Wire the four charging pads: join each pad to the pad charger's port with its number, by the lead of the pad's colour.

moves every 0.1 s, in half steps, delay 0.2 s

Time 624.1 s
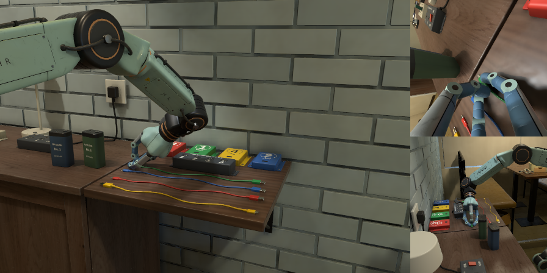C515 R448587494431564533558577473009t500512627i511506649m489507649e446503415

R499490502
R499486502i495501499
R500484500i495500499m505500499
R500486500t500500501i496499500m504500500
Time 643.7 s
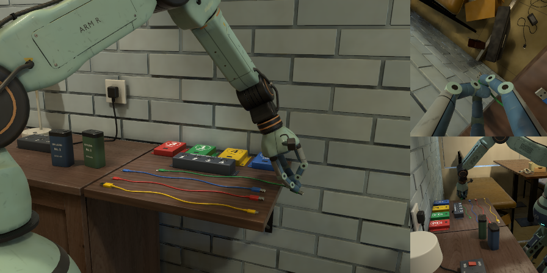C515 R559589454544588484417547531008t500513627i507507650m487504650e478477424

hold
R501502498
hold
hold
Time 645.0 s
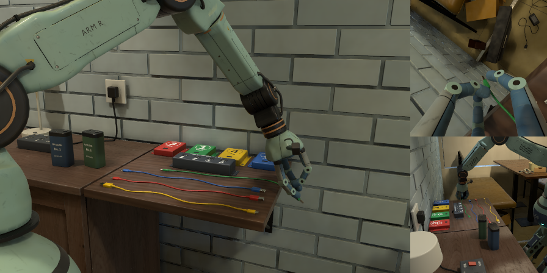C515 R560590453544588484417547530027t500512626i522513649m477513648e479478424

Rt500500501
hold
Rt500500501
Rt500500502
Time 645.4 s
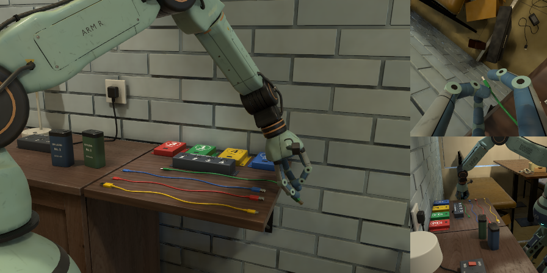C515 R560590453544588484417547530027t500512627i523513647m477513647e479478424

Rt500499502
hold
Rt500499502
Rt500500501
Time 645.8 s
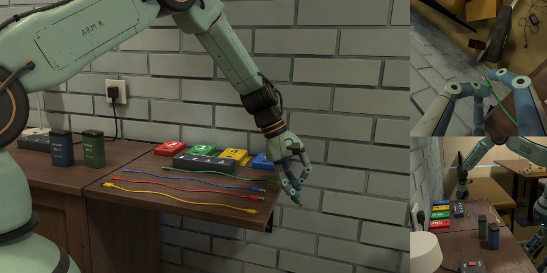C515 R560590453544588484417547530027t500512629i523513647m477513647e479478424

Rt500501498
Rt500501497
hold
hold
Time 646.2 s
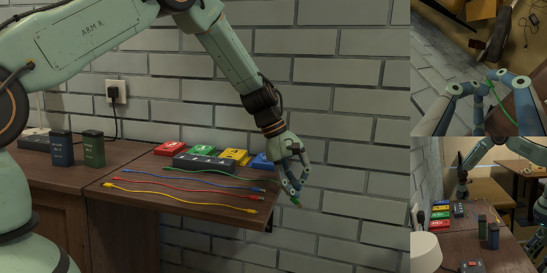C515 R560590453544588484417547530027t500512629i523513647m477513647e479478424

R502498501t500494505i492496499m508496499
R502494501500500503500t500467519i498499500m502499500
R499496502503502507500t500466518
R498498503505504511500t500473512i502501500
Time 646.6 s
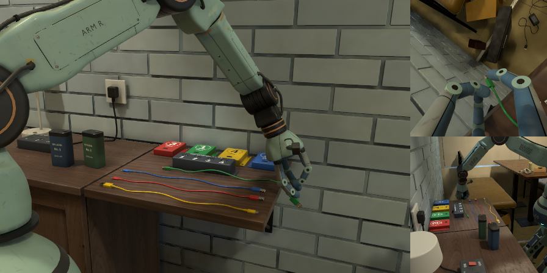C515 R561590454544588484417547530021t500509630i520511647m480511647e479478424

R495502506505506514500
R494504508505506514500t500494502
R491508509503504512500t500498500
R490510507505504511500
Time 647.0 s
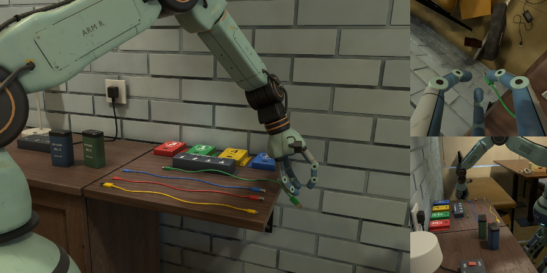C515 R560590455536592486415539535031t500477647i521512647m479512647e481480423

R491508509504504508500
R493508507503502507500
hold
hold
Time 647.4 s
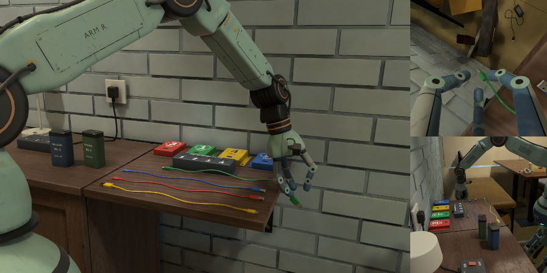C515 R557592456529595487413531538032t500476647i521512647m479512647e482481423

hold
R500508500
R502514501
R503516500
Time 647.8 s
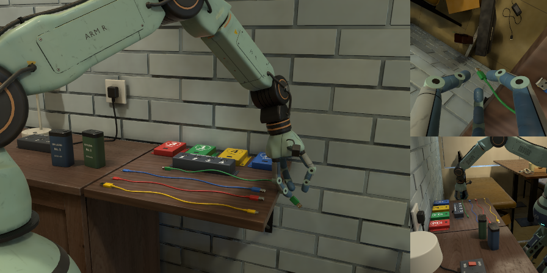C515 R557593457528595488413530538032t500476647i521512647m479512647e482482423

R504514498
R501516498i500501500
R500516500
R498512499i500503500
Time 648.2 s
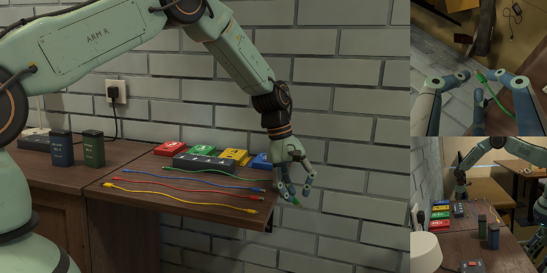C515 R558596456528595488413530538032t500476647i521510646m479512647e483484424

hold
Ri500506501
Ri500507501
Rt500505500i495503501m505498500
Ri495501501
Rt500505500m505497500
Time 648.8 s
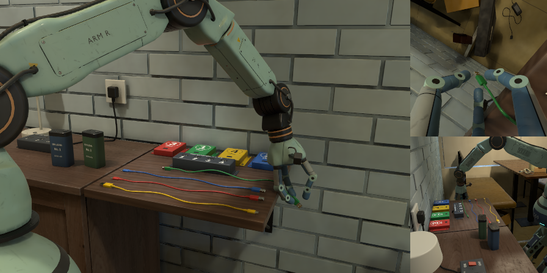C515 R558597456527595488412530538031t500476647i520509646m479512647e484485424

Rt500505500i494500500m505497500
Rt500505500i494499500m505497500
Rt500505500i494499500m505497500
Rt500505500i494499500m505497500
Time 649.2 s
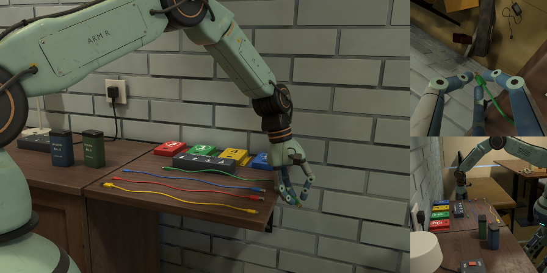C515 R558597456527595488412530538019t500483647i516506647m485508647e484485424

Rt500505500i494499500m506497500
Rt500505500i494498500m506497500
Rt500505500i499500499m501499499
Rt500506499m501500498
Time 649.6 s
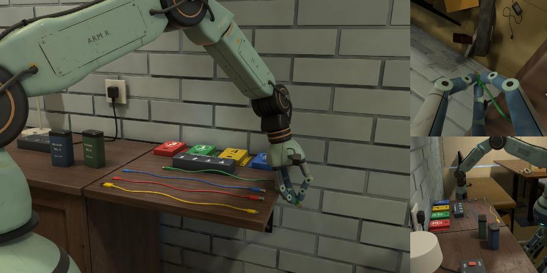C515 R558597456528595488413530538007t500489647i511505648m490506648e484485424

Rt500503498i492497496m508496496
Rt500506496i485493493m515492493
Rt500509494i480490488m521489488
Rt500510494i479491488
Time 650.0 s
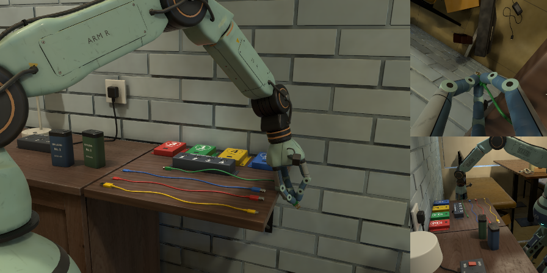C515 R558597456528595488413530538003t500493646i510504647m490505647e484485424

Rt500507496i484494491m516494491
R502500501500500503500t500502499i495498498m505498498
R502500501500500507500t500498500i501501500m499501500
R502502501501500508500t500496500i503502500m497502500
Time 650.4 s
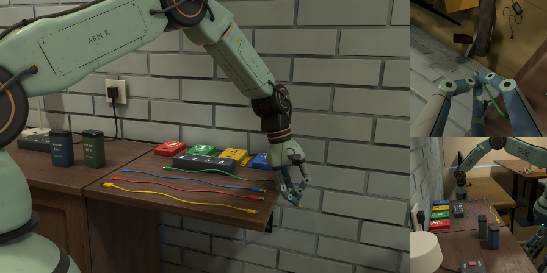C515 R558597456528595488413530538000t500494645i509502647m491503647e484485424

R500502500501500508500t500494500i504503499m496503499
R500502500501498508500t500491501i506505499m493505499
R502502501500498507500i504504499m495504499
Rt500496501i502503500m498503500
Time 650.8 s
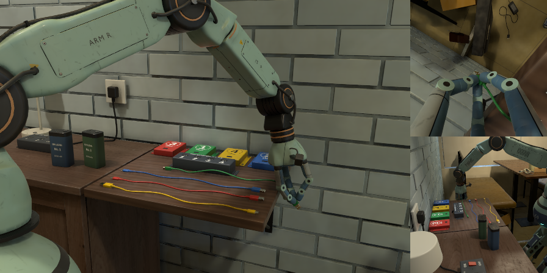C515 R558597457522597488411525538009t500489645i513505647m488505647e486487423

Ri499501500
R498498499502500501500
hold
R500500500
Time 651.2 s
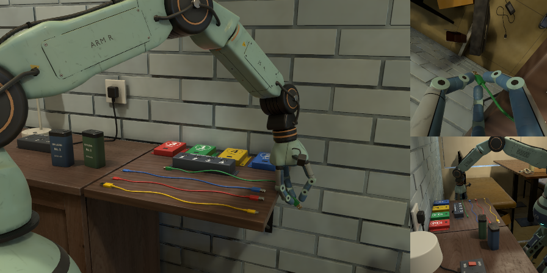C515 R558598457519597488410522538018t500484646i515508646m485508647e486488423

hold
hold
hold
hold
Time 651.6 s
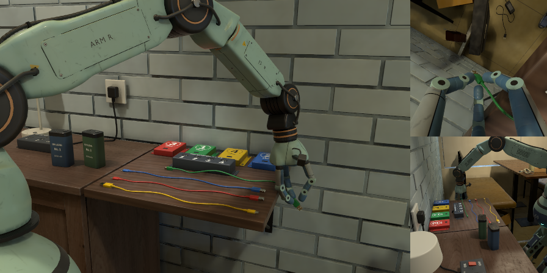C515 R558598457519598489410522538018t500484646i515508646m485509647e486488423

hold
hold
hold
hold
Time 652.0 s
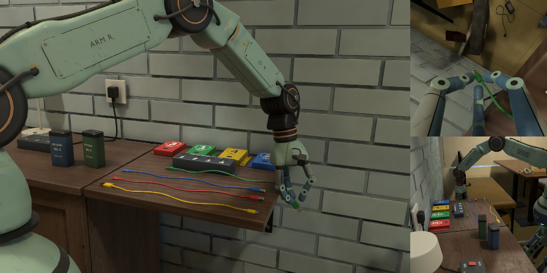C515 R558598457519598489410522538018t500484646i515508646m485509647e486488423

hold
hold
R503502500
R504504498
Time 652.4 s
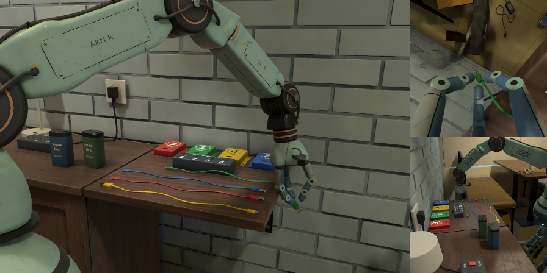C515 R558598457519598489410522538018t500484646i515508646m485509647e486488423

hold
hold
hold
Rt500505500i496498500m505497499
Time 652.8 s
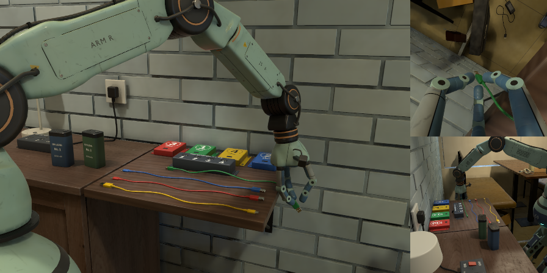C515 R558598456519598489410522538018t500484646i515508646m485509647e486488423

hold
Rt500505500i496498500m505497500
Rt500505500i496498500m504498500
Rt500505500i496498500m504498500
Rt500505500i495498500m505497500
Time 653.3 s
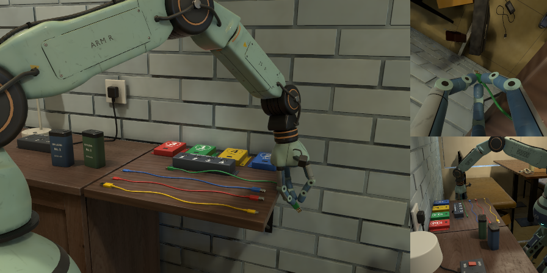C515 R558598456519598489410522538008t500489646i511506647m489506647e486488423

Rt500505500i495498500m505498500
Rt500505500i495497500m505497500
Rt500506499i494496499m506496499
Rt500507499i493496499m507495499
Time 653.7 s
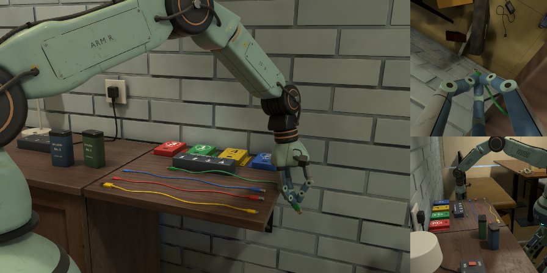C515 R558598456519598489410522538000t500493647i507505648m493505648e486488423

Rt500505498i494496497m506496497
Rt500512494i487492492m513492492
Rt500518490i479487486m521487485
Rt500522487i475485481m526485481
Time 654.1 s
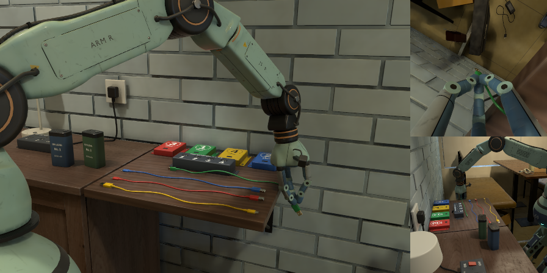C515 R558598456519598489410522538000t500494649i506504649m494504649e486488423

hold
Rt500517490i480487486m520487485
Rt500513493i486490490m515490490
Rt500510495i489492493m511492493
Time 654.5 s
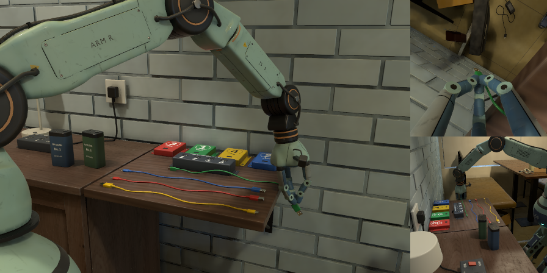C515 R558598456519598489410522538000t500495648i505504649m495504649e486488423

hold
hold
hold
hold
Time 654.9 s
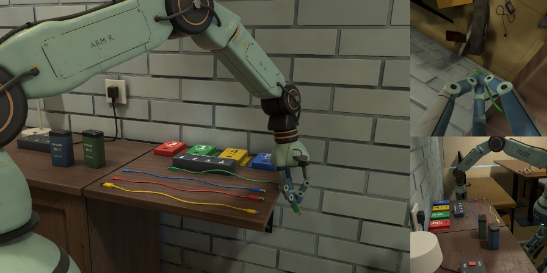C515 R558598456519598489410522538000t500495649i505505649m495505649e486488423

hold
hold
hold
hold
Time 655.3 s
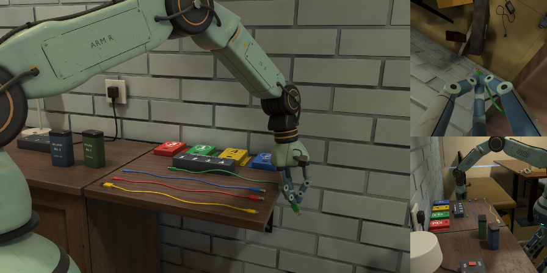C515 R558598456519598489410522538000t500495649i505505649m495505649e486488423

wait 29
Rt500509496i491493494m510493494
Rt500500497i499498496m502497496
Rt500489498i508503498m492503498
Rt500485499i512506498m488506498
Rt500488500
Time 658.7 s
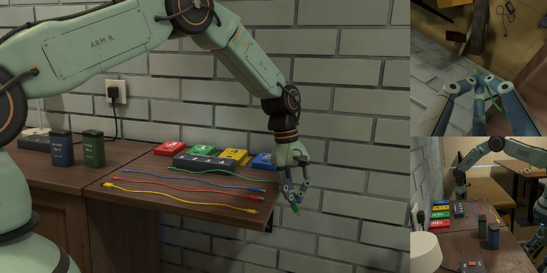C515 R558598456519598489410522538000t500492647i507505647m494504647e486488423

Rm492504500
Rt500498499
hold
hold
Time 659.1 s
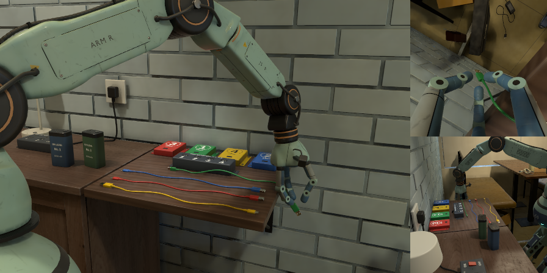C515 R558598456519598489410522538024t500480647i517510646m483510647e486488423

Ri501500500
hold
Ri501500501
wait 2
R503506500500498503500t500501500i497499499m502499499
R506514499501496506500t500506498i491495496m509495496
R506516499503496507500t500512495i484491491m516491492
R504514498504496505500t500515493i481489489m519489489
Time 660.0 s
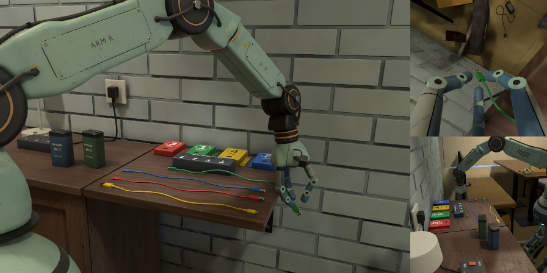C515 R558599456518598489409520537024t500480646i517510647m483510646e488490423

R504512498504496505500t500512495m514492492
R504512498503496507500t500492505i509506506m491506506
R501508498
hold
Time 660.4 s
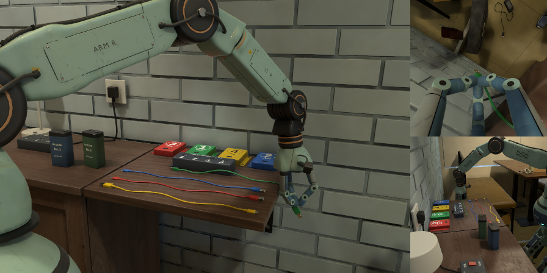C515 R559602456513599492407515534000t500491642i506502641m494502641e490493422

R500500500t500497501
hold
hold
hold
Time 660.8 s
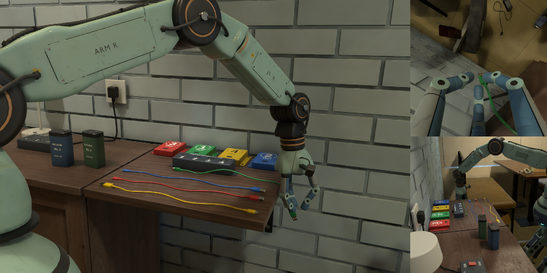C515 R559603456512599492407514534018t500482647i515508646m485508647e490493422

hold
hold
hold
Rt500499500i501501500m499501500
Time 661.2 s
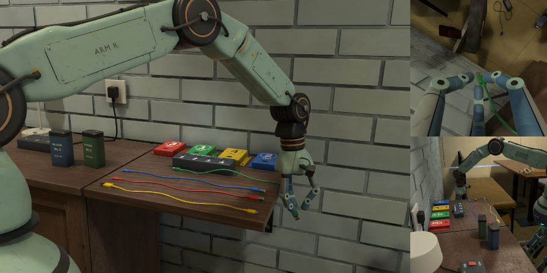C515 R559603456512599492407514534019t500482647i515508647m485509647e490493422

R500500503t500491500i508505500m492505500
R500498503
R500500503
R500500503502500501500
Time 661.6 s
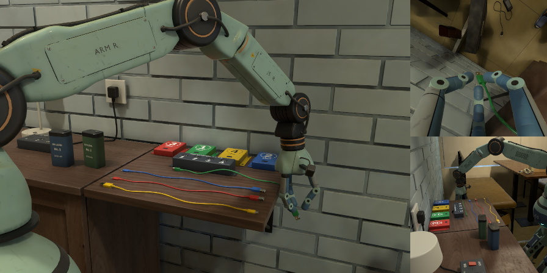C515 R559603456512599492407514534027t500478647i518511647m482511647e490494422

R502502501500498503500
R501502498500498503500
R500504500502498504500
R500506500
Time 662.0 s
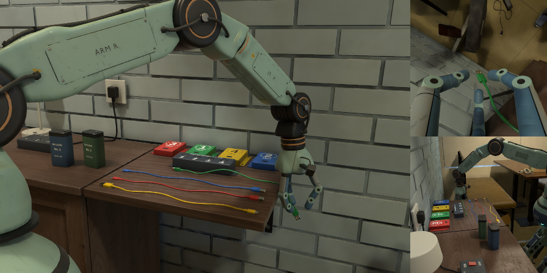C515 R560603457511599493407513533037t500473647i523513647m477513647e490494422

R500508500500498503500
R502508501
R500508500503500502500
R498508499503498502500
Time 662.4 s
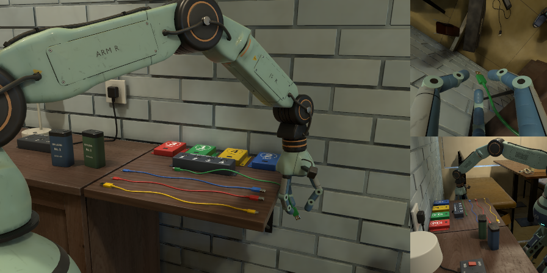C515 R559604457509599494406511532037t500473647i523513647m477513647e491496421

R500508500
R500506500
hold
R500502500
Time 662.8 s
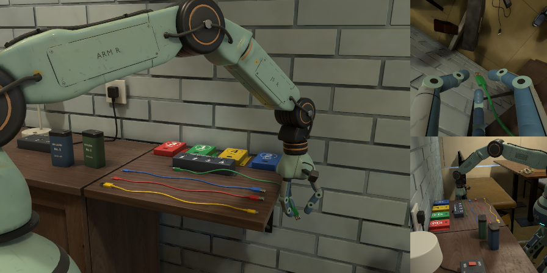C515 R559606457508600495405509531037t500473647i523513647m477513647e492497421

hold
hold
Rt500505500i496497500m504497500
hold
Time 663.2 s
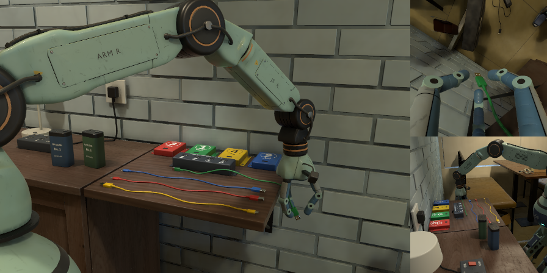C515 R559607457508600495405509531037t500473647i523513647m477513647e492497421

Rt500505500i496497500m504497500
Rt500505500i495498500m505497500
Rt500505500i495498500m505498500
Rt500505500i495498500m505498500
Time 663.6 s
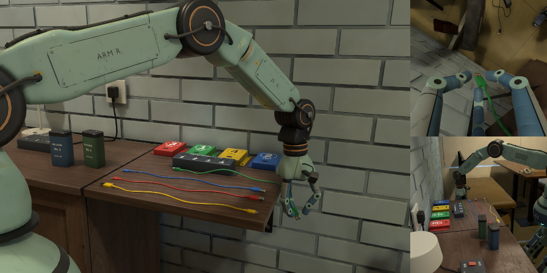C515 R559607457508600495405509531026t500479647i518510647m482510647e492497421

Rt500505500i495497500m505497500
Rt500505500i495497500m505497500
Rt500505500i495497500m505497500
Rt500505500i495497500m505497500
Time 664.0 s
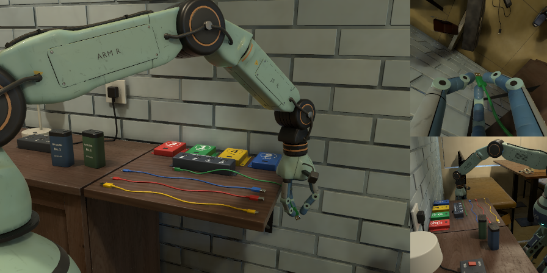C515 R559606457508600495405509531013t500486647i513508647m487507647e492497421

Rt500505500i495497500m505497500
Ri499500499m501500499
Rt500503498i494497496m506497496
Rt500505496i490494493m510495493
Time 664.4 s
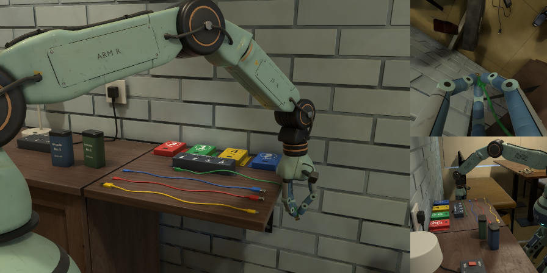C515 R559606457508600495405509531007t500490647i511506648m490506648e492497421

Ri489494494m511495494
Ri490495495m510496495
hold
hold
